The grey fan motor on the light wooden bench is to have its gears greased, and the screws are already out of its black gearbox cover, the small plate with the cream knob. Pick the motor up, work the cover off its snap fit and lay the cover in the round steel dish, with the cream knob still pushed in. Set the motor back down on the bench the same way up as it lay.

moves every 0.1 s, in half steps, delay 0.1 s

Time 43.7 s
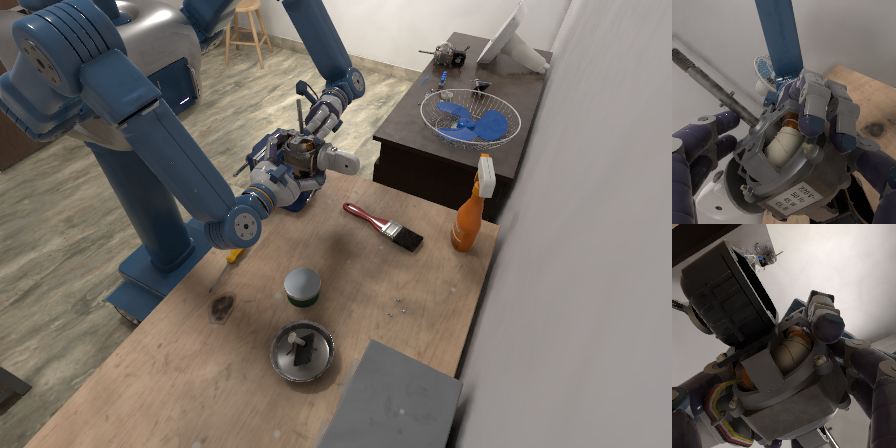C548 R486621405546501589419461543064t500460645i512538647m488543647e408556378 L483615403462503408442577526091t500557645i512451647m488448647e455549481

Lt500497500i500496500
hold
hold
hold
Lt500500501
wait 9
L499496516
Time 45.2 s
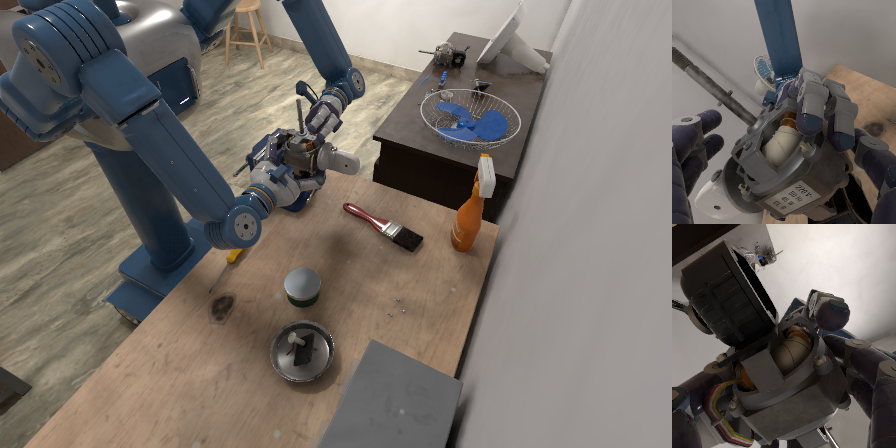C548 R486620405546501589418461543064t500460645i512538647m488543647e408556378 L483615403462503408442577526104t500561646i512440646m488440647e455549481

L508496538
L521494561
L528494581
R488496495496498500500 L531494588
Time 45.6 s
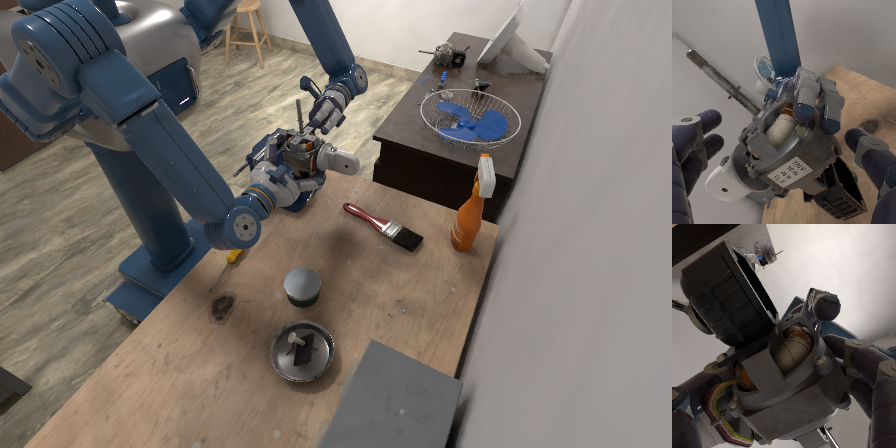C548 R486620404546501589418461543064t500460645i512538647m488543647e408556378 L486615409462503408442577526104t500561646i512440646m488440647e459549489

R473500475490494501500 L531494588
R456508460482490501500 L526494573
R444518457472482502500 L517496551
R435528455460476500500 L508496532
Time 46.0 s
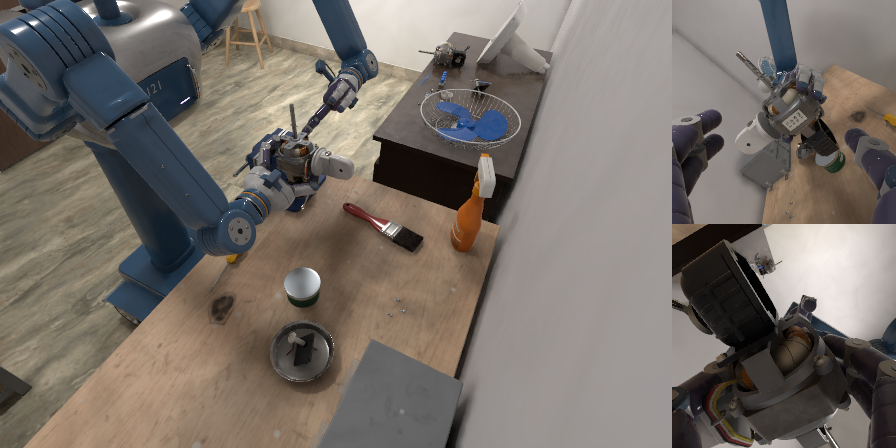C548 R481622400542507591417463541064t500460645i512538647m488543647e405556373 L493614427462502408442577526104t500561646i512440646m488440647e466550510

R431538452450472499500
R431542444446470499500
R432544434444470499500
R438540423444474499500
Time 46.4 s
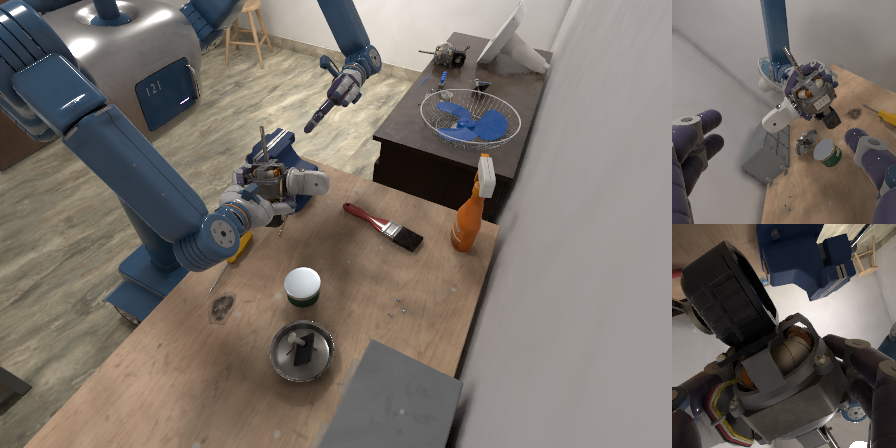C548 R468632389524537590409476534064t500460645i512539647m488543647e396554367 L495614430462503408442577526104t500561646i512440646m488440647e467551514

R439536413442474499500
R443530405444474499500
R451522403448476497500
R452518396448478497500
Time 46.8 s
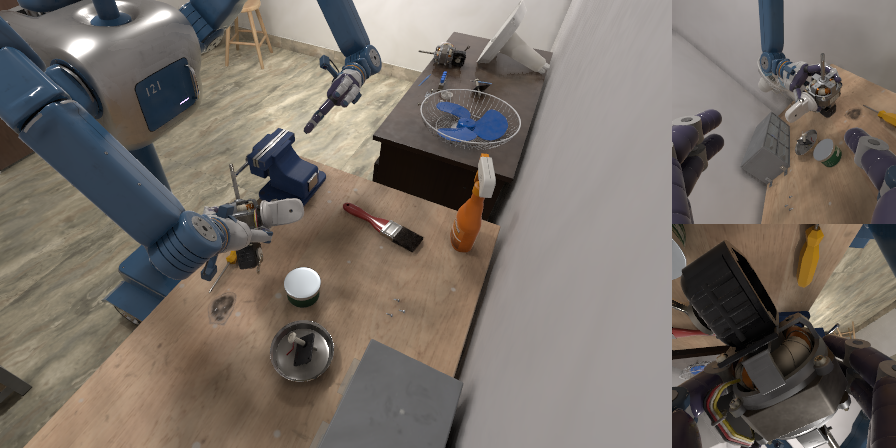C548 R456642371509568572403488523064t500460645i512539647m488543647e389552363 L494614430462503408442577526104t500561646i512440646m488440647e467550514

R456512394448480499500
R458504392450480499500
R462496392452480499500
R464492392452480499500
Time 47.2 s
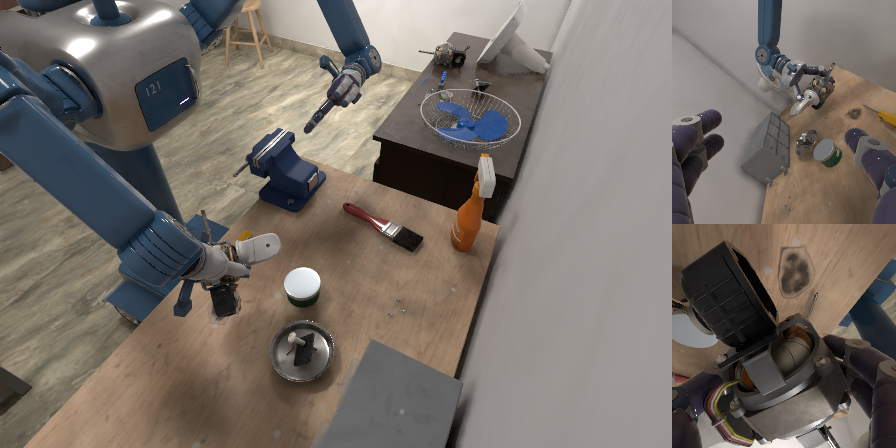C548 R447647348502589545401497510064t500460645i512539647m488543647e382551360 L494614430462503408442577526104t500561646i512440646m488440647e467550514

R466486394454482499500
R469486402458484500500
R473492413462486500500
R482508433470488500500
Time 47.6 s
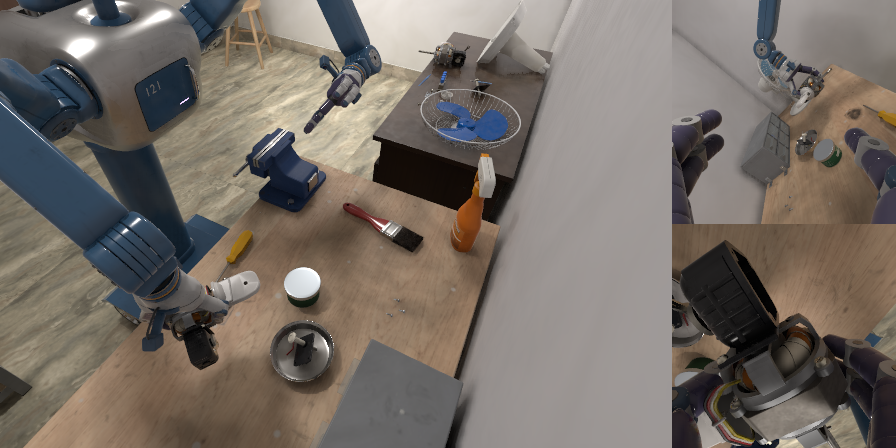C548 R441647324499599515400500497064t500460645i512539647m488543647e377551358 L494614430462503408442577526104t500561646i512440646m488440647e467550514

R489526455480492501500
R494542472486496501500
R499554486
R500554496
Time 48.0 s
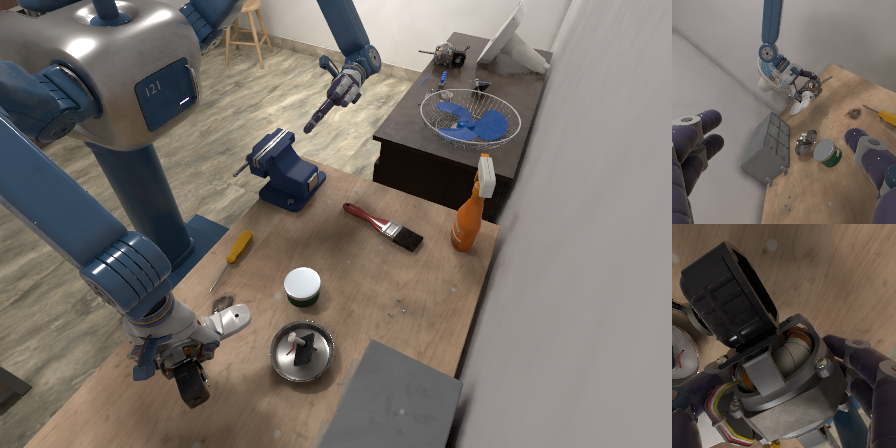C548 R440654313499600500400499491063t500460645i512539647m488543647e378555355 L494614430462503408442577526104t500561646i512440646m488440647e467550514

R498544500
R496524502
R492504502
hold
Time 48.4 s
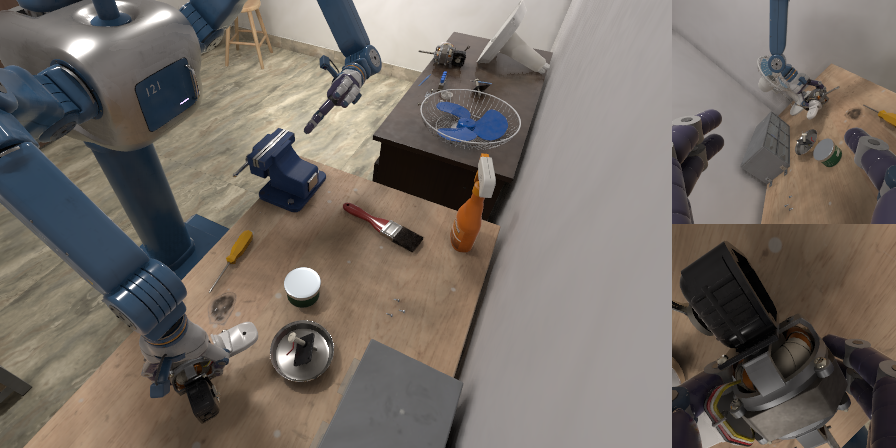C548 R442665312499600499400499491063t500460645i512539647m488543647e383560353 L495614430462503408442577526104t500561646i512440646m488440647e467550514

hold
hold
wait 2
L498498508
hold
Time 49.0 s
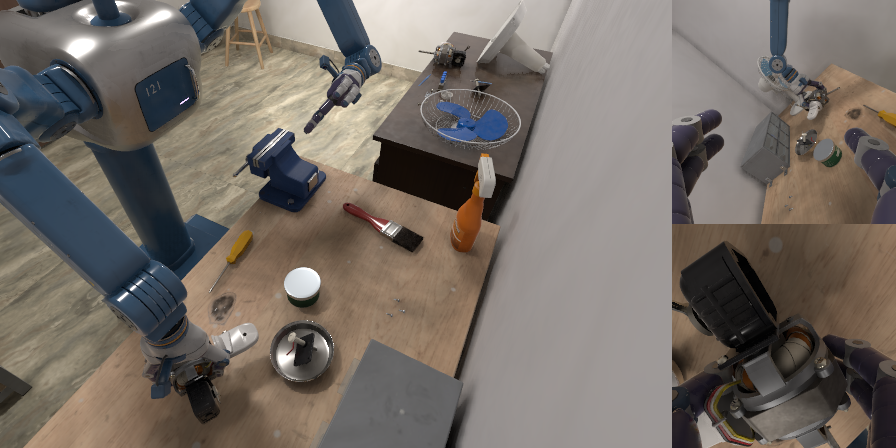C548 R442666312499600498400499491063t500460645i512539647m488543647e383560353 L495614430462503408442577526104t500561646i512440646m488440647e467550514

hold
hold
R492504502500500502500
R490520503500498504500
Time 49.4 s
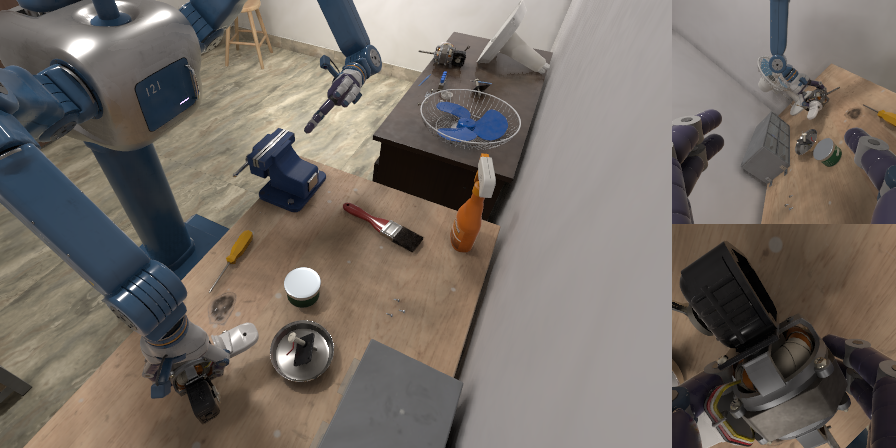C548 R442665312499600498400499491063t500460645i512539647m488543647e383560353 L495614430462503408442577526104t500561646i512440646m488440647e467551515

R490528505502498504500
R492522502
R492514502500500502500
R490508505
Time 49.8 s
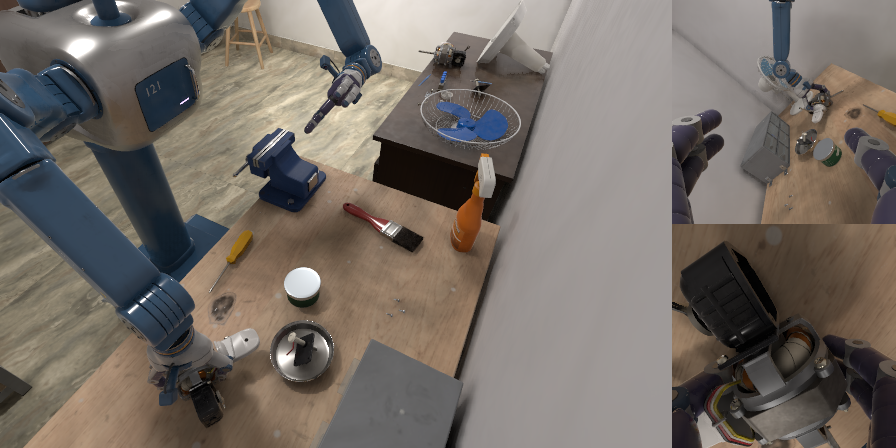C548 R441672312497600500401497489063t500460645i512539647m488543647e386564352 L495614430462503408442577526104t500561646i512440646m488440647e467551515

R492504504 L496496506
R492502502
hold
hold
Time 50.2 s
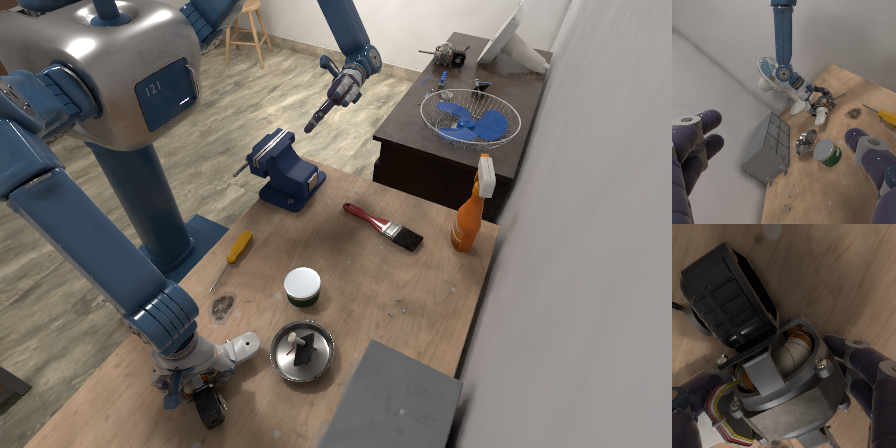C548 R441676312496600500401496489063t500460645i512539647m488543647e388566352 L495614430462503408442577526104t500561646i512440646m488440647e467551515

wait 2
R492490502
R492488502
hold
Rt500535491m500470493
R492488502
hold
Rt500522496i500480496m500481497
Rt500504500i500497500m500497500
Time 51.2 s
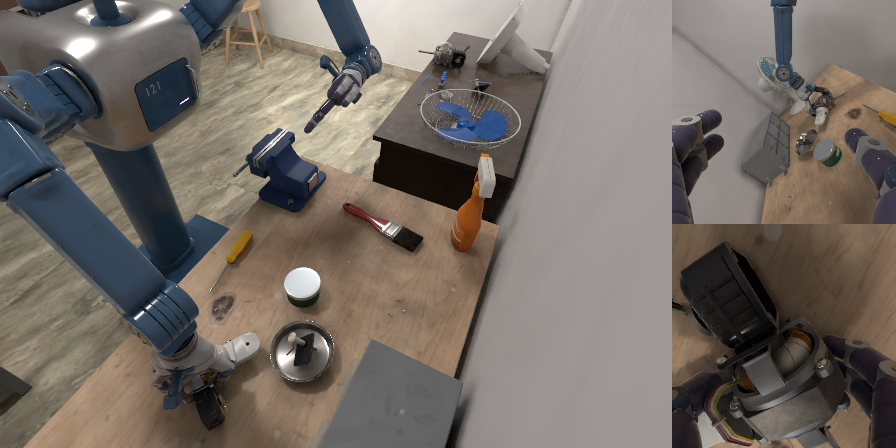C548 R441675312496600500401496489064t500460645i512538647m488543647e388565352 L495614430462503408442577526104t500561646i512440646m488440647e467551515

Rt500499500i500502500m500502500
Rt500497500i500504500m500504500
Rt500492500i500509500m500507500
Rt500478499i500522499m500520499
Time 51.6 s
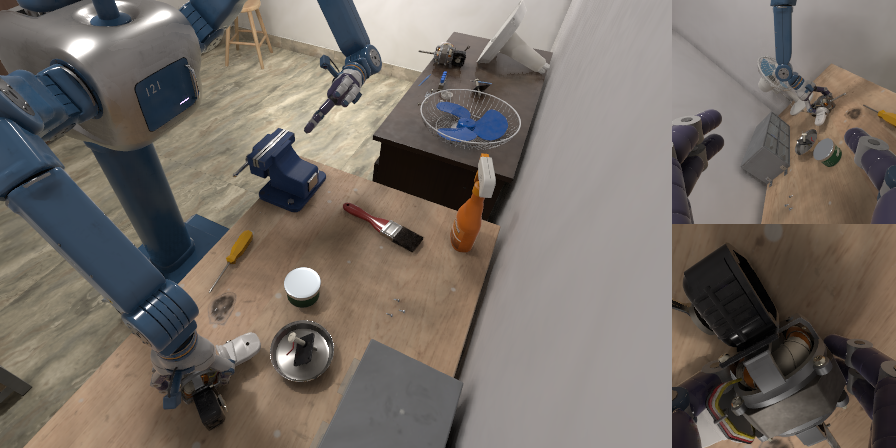C548 R441675312496600500401496489070t500457645i512541647m488546647e388565352 L495614430462503408442577526104t500561646i512440646m488440647e467551515

Rt500476498m500520499
Rt500476497i500513499m500510499
Rt500492499
Rt500502501
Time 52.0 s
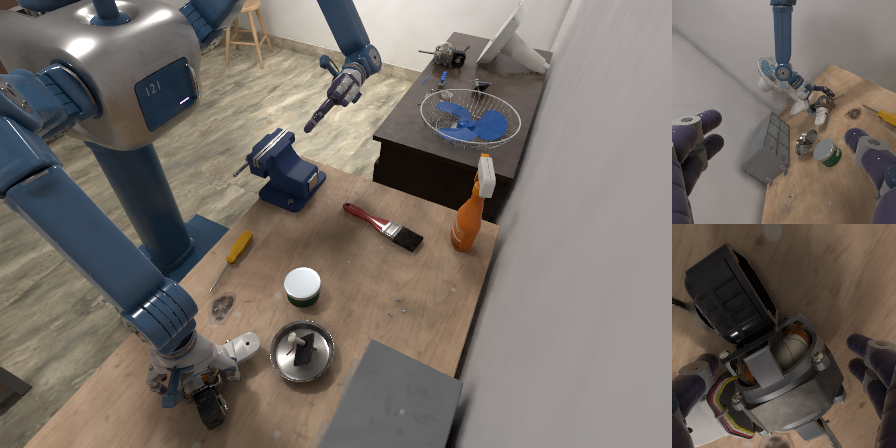C548 R441674312496600500401496489113t500433644i512561646m488564646e388565352 L495614430462503408442577526104t500561646i512440646m488440647e467551515

Rt500507502
hold
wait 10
R492490500
R494476500
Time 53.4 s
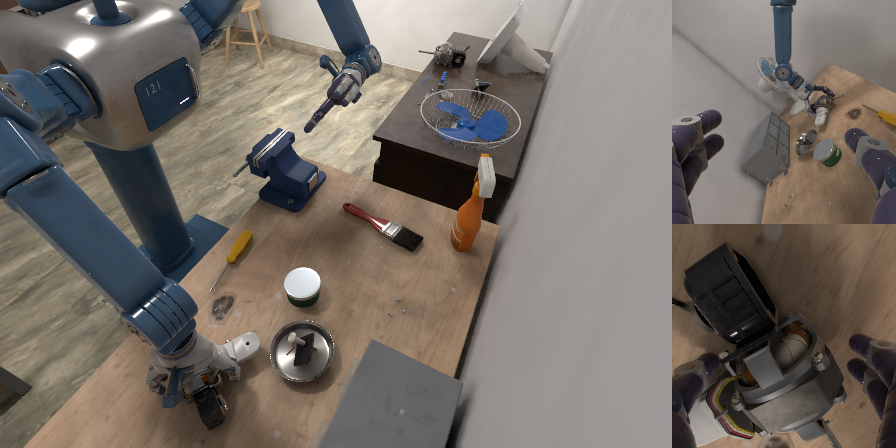C548 R441675312496600500401496489109t500436645i512562646m488562646e388565352 L495614430462503408442577526104t500561646i512440646m488440647e467551515

R494458502
R492442502
R490430505
R488420505
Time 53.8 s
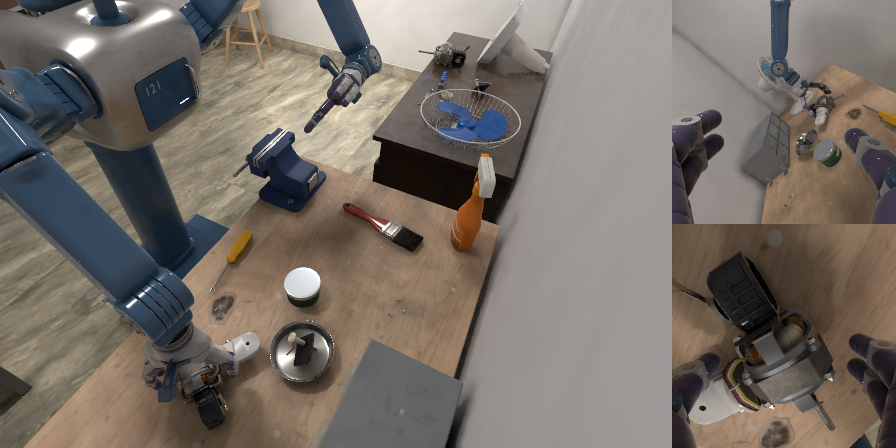C548 R442667312497600500401497489109t500436645i512562646m488562646e385561353 L495614430462503408442577526104t500561646i512440646m488440647e467551515

R488412505
R488414505
R488426505
R488446505
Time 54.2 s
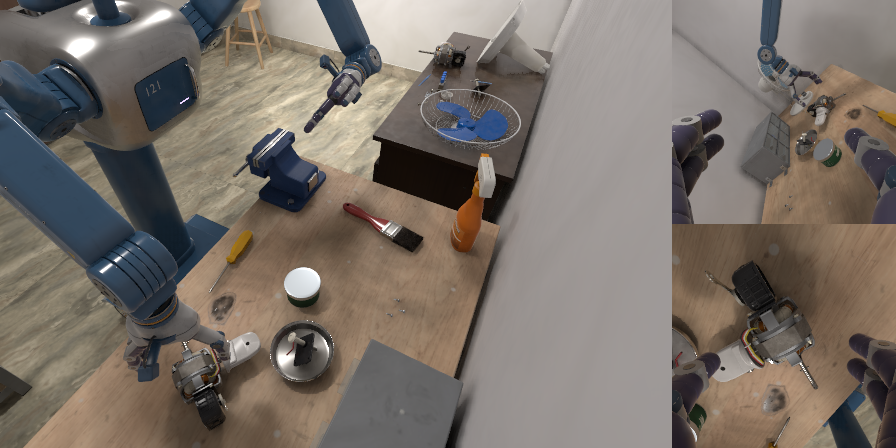C548 R441650313497600499401497489109t500436645i512562646m488562646e379553356 L495614430462503408442577526104t500561646i512440646m488440647e467551515

R490464503
R492484500
hold
R492498502
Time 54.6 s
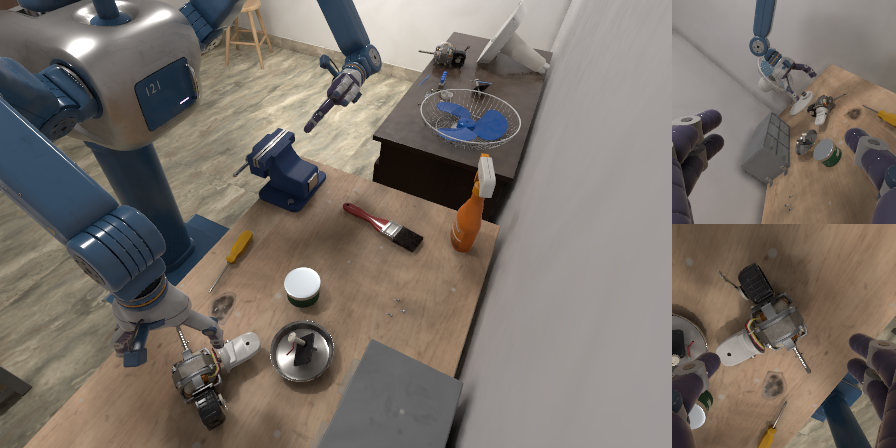C548 R440642313496600499401496489109t500436645i512562646m488562646e376551358 L495614431462503408442577526104t500561646i512440646m488440647e467551515

R492498502
hold
hold
hold
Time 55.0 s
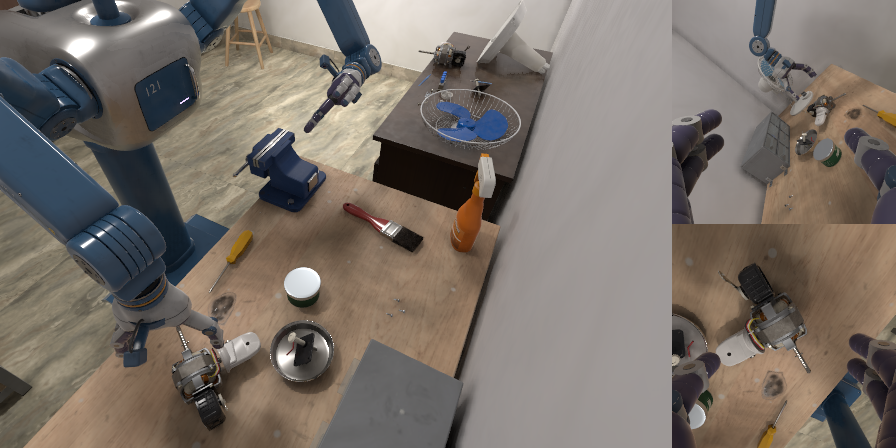C548 R440642313496600500401496489109t500436645i512562646m488562646e376551358 L495614431462503408442577526104t500561646i512440646m488440647e467551515

hold
hold
hold
hold
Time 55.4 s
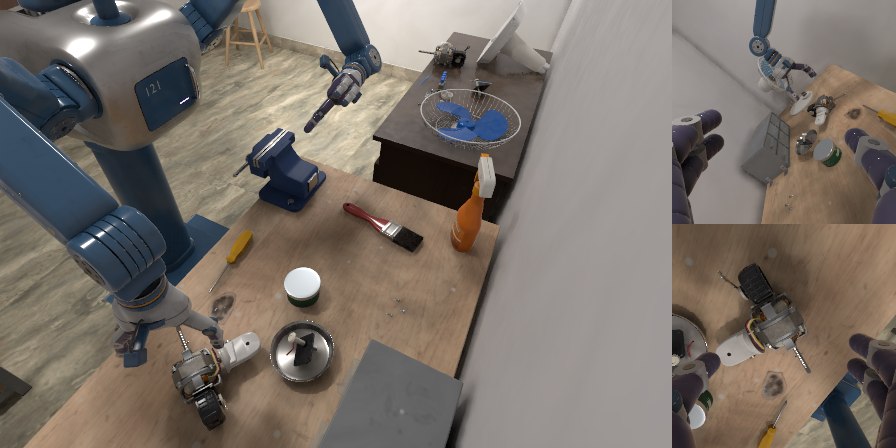C548 R440642313496600500401496489109t500436645i512562646m488562646e376551358 L495614430462503408442577526104t500561646i512440646m488440647e467551515

done
